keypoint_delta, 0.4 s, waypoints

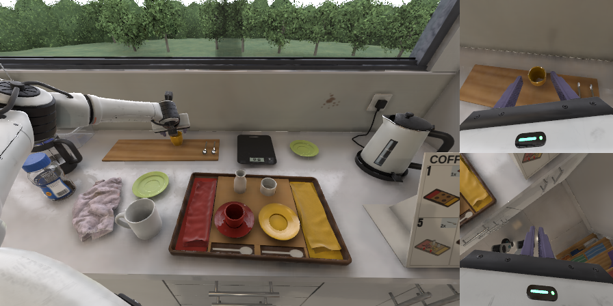R 383 379 13, 10 99 11, 72 0 -69, 10. L -247 432 685, -21 70 69, 96 0 30, 76. Base. Head 26 39. Camera 527, 0 63 78, 100 0 0

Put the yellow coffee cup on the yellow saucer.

L494548531 B500500500
